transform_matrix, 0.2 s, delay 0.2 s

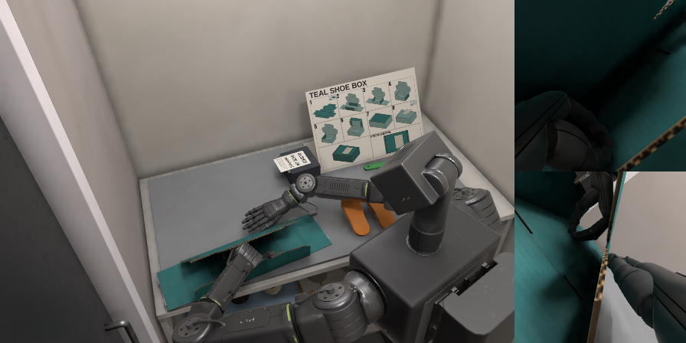R 595 45 14, 21 42 -88, 3 90 43, 22, tips 40 89 63, 22 120 81, 4 126 89, -15 122 82, -33 103 72. L 513 193 26, 6 -1 -100, -98 20 -6, 0, tips 13 -37 102, 18 -45 104, 4 -46 104, -10 -48 103, -23 -50 92. Base. Camera -301 579 1203, 64 -38 -67, -57 -81 -9
right matrix: -0.977 0.027 0.209 0.595 0.114 0.902 0.417 0.045 -0.177 0.431 -0.885 0.014; gripper: 0.022; thumb: 0.040 0.089 0.063; index: 0.022 0.120 0.081; middle: 0.004 0.126 0.089; ring: -0.015 0.122 0.082; little: -0.033 0.103 0.072
left matrix: -0.199 -0.978 0.062 0.513 -0.980 0.199 -0.011 0.193 -0.002 -0.063 -0.998 0.026; gripper: 0.000; thumb: 0.013 -0.037 0.102; index: 0.018 -0.045 0.104; middle: 0.004 -0.046 0.104; ring: -0.010 -0.048 0.103; little: -0.023 -0.050 0.092
base: 0.000 0.000 0.000

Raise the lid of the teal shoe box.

right matrix: -0.966 0.078 0.246 0.614 0.181 0.884 0.431 0.041 -0.184 0.461 -0.868 0.040; gripper: 0.024; thumb: 0.049 0.086 0.063; index: 0.022 0.121 0.081; middle: 0.004 0.127 0.087; little: -0.033 0.103 0.071
left matrix: -0.198 -0.979 0.057 0.513 -0.980 0.198 -0.009 0.193 -0.003 -0.058 -0.998 0.021; thumb: 0.013 -0.035 0.103
